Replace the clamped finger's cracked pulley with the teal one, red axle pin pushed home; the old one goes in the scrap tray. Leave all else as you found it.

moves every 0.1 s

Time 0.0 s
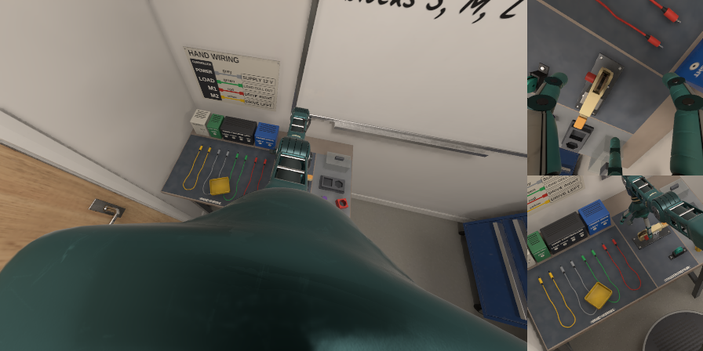C565 R534694357500600500524500597148t500416653i573542653m427542653e523612315

hold
R500500501500496500500t500506500i495497500m505497500
R501500503500490499500t500512500i490494500m510494500
R501500504500482498500t500511500i490494500m510494500
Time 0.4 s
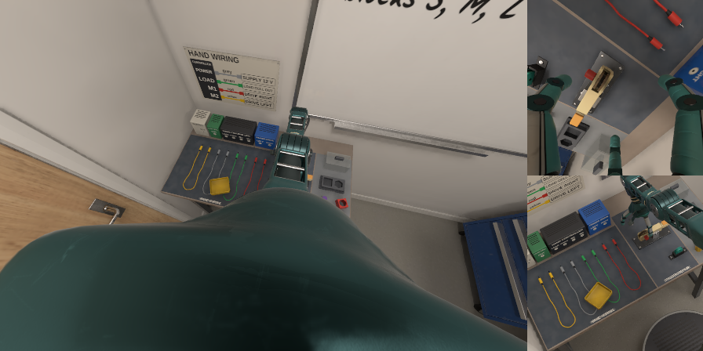C565 R534694358501600500514500599134t500424653i565538653m435538653e523609317

R501499505501474498500t500509500i491495500m509495500
R500500505501469498500t500506500i491495500m509495500
R500501503501467497500t500505500i491495500m509495500
R500501501501466497500t500505500i491495500m509495500
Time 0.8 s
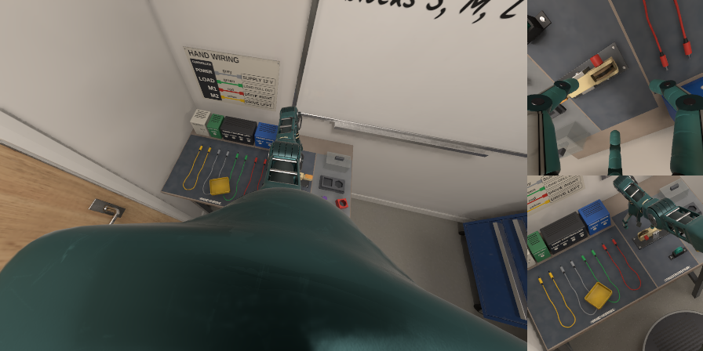C565 R534695359503600503467499594113t500433653i555532653m445532653e518615314

R500500497501467497500t500507500i491495500m509495500
R497499490501467497500t500508500i490495500m510495500
R495500481501468497500t500508500i490494500m510494500
R494500477501468497500t500508500i490494500m510494500
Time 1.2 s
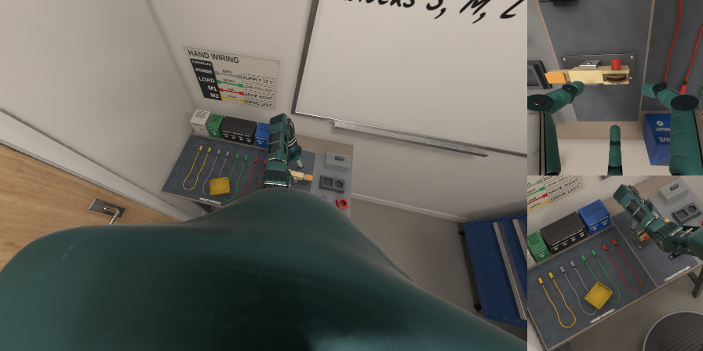C565 R533694355505600506430499571093t500441653i545526653m455526653e512630299

R494500479501467497500t500508500i490494500m510494500
R495502483501467497500t500508500i490494500m510494500
R495503484501467497500t500508500i489494500m511494500
R495502484500467497500t500511500i489494500m511494500
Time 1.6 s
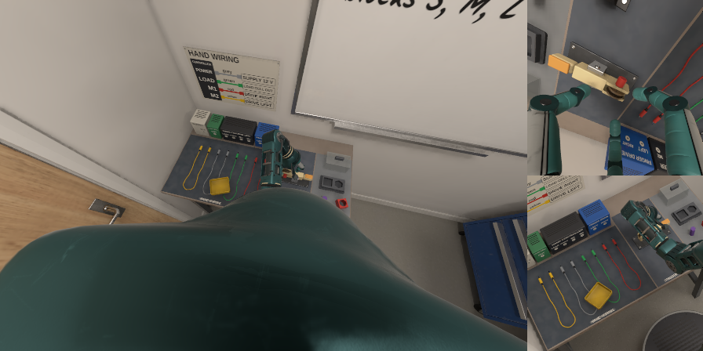C565 R531695346505599510403503522065t500452653i532519653m468519653e508642281

R496502484500467497500t500512500i489493500m511493500
R496506485501469498500t500512500i489494500m511494500
R495511485501474498500t500513499i494497499m506497499
R496513486501481498500t500513499i495497499m505497499
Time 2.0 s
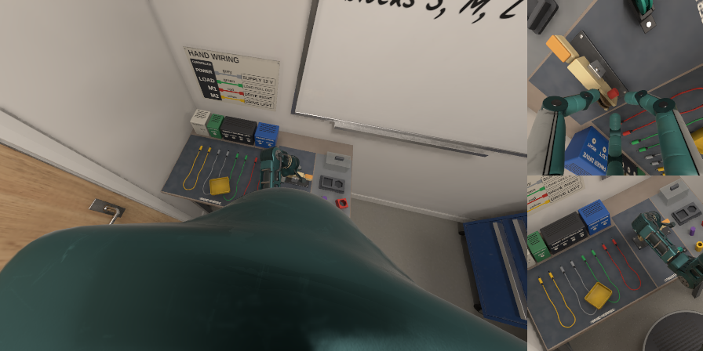C565 R529698340504599513402507480038t500467653i521512653m479512653e507647265

R497513490501489499500t500513500
R499510494500495500500t500504498i491495497m509495497
R500505498500498500500t500501500i499500500m501500500
Rt500501500i499500500m501500500
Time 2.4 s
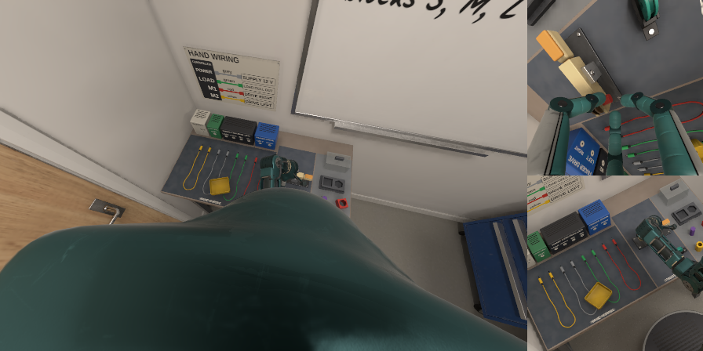C565 R529701338504599513404507472026t500475652i517510651m483510651e507648259

Rt500509498i494496497m506496497
Rt500500501i502501501m498501501
Rt500501500i500500501m500500501
Rt500498501i505503502m495503502
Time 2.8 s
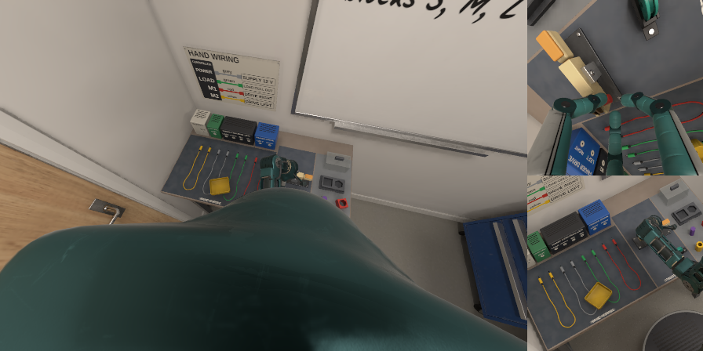C565 R529701338504599513404507472023t500478652i516509651m484509651e507648259

hold
hold
R501504501
R502508503
R503513504
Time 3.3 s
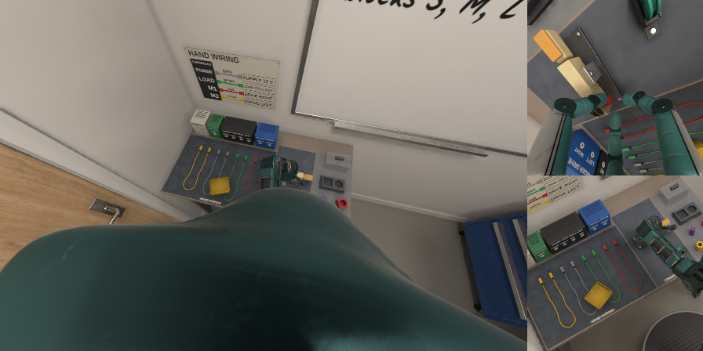C565 R529703338504599513404507472027t500478652i519511652m481511652e507648260

R504516505
R502513504
R500507502
hold
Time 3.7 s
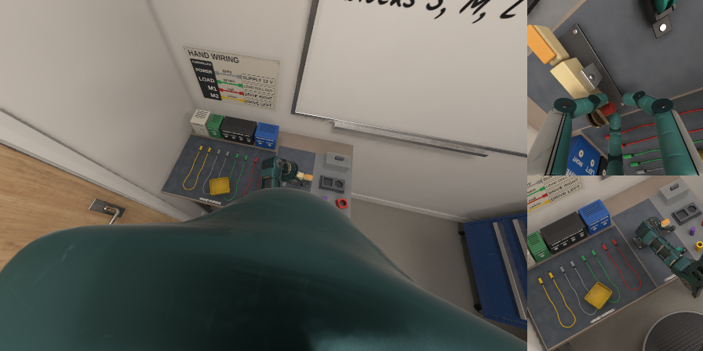C565 R530708340504599513404507472027t500478652i519511652m481511652e507648261

R500500500
hold
hold
Rt500504500i496498500m504498500
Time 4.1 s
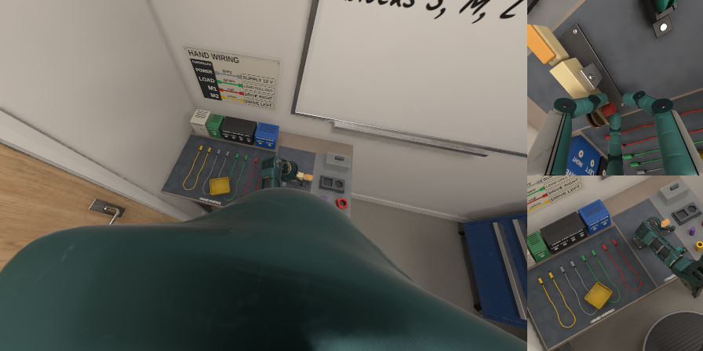C565 R530708340504599513404507472027t500478652i519511652m481511652e507648261

hold
hold
Rt500504500i496498500m499500500
Rt500500501i499499499m502499499
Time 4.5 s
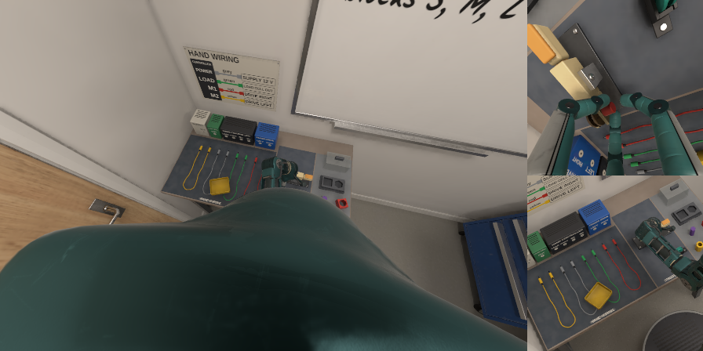C565 R530708340504599514404507472020t500482652i515508652m483510653e507648261

Rt500502499i496498498m505497498
Rm506496497
Rt500503498m506497498
R500500498t500503499
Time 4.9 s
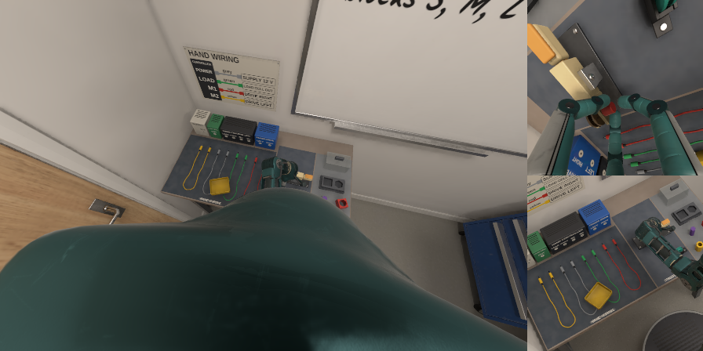C565 R530708340504599514404507472016t500482652i512507650m484509652e507648261

R499500495
R498500491
R496500485
R494500482
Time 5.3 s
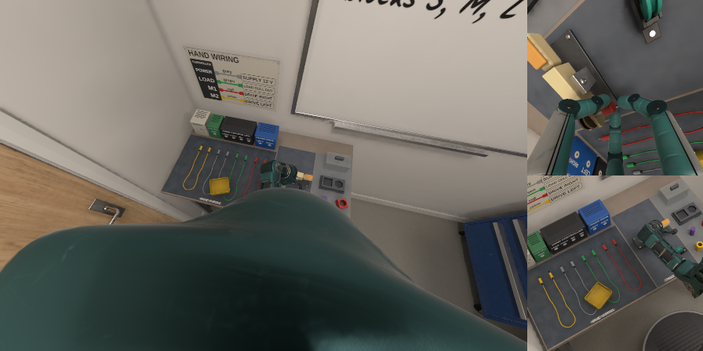C565 R529708335504599514404507472016t500482652i512507650m484509652e507649257

R494501481
R495506480497500501500
R496513479494500502500
R497517481494500502500
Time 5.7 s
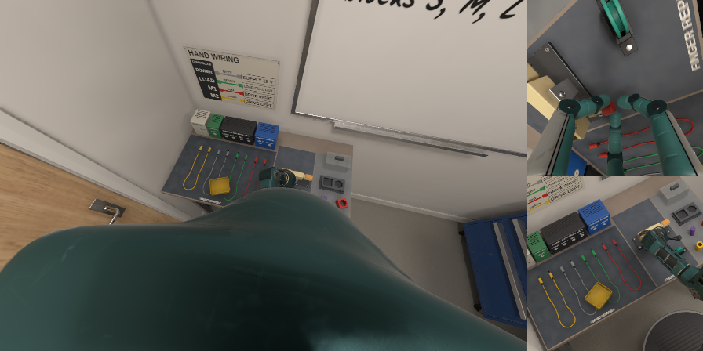C565 R527712326502600508404504472016t500482652i512507650m484509652e507649251

R497518485494500501500
R497516491496500501500
R498514496
R499511499
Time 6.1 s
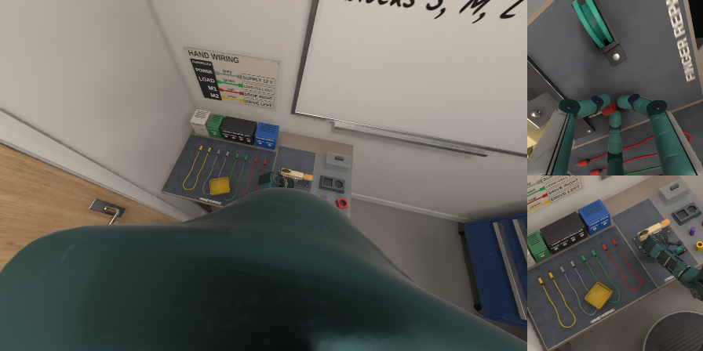C565 R526719322501600504404502472016t500482652i512507650m484509652e506649250

R500507500
R500504500
hold
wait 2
Rt500502499m502499499
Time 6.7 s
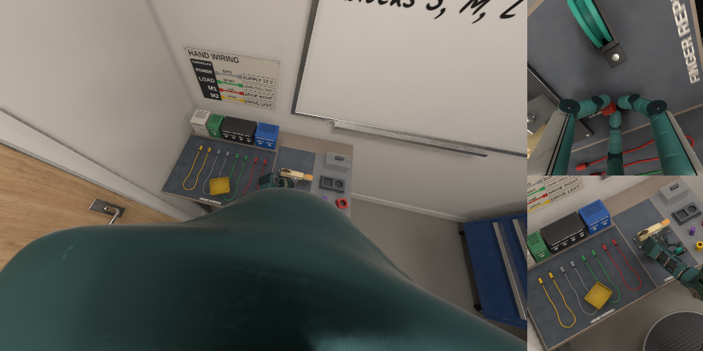C565 R525721322501600504404502472016t500482652i512507650m484509652e506649251

Rt500499500m501500500
Ri501501500m499501500
Rt500498500i502501500m498501500
Rt500498500i503502500m498501500
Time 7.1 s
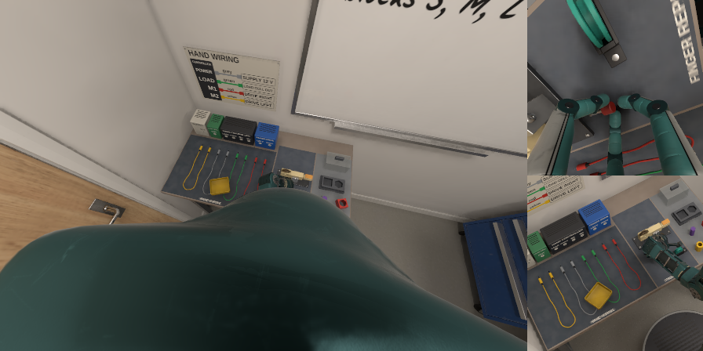C565 R525721322501600504404502472019t500481652i512507650m483510653e506649250

Rt500498500m498501500
Rt500498500i504502501
Ri504502502
R500497500i504502502
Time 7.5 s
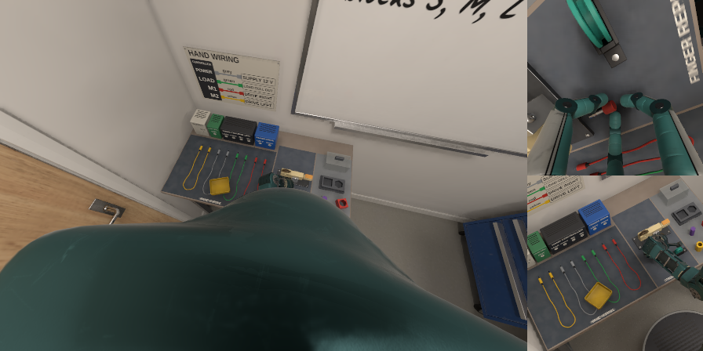C565 R525721322501600504404502472024t500479652i515509651m481511653e506649250

R500491500
R501483503499498500500
R501476509499494500500i501501500
R502471517499490500500
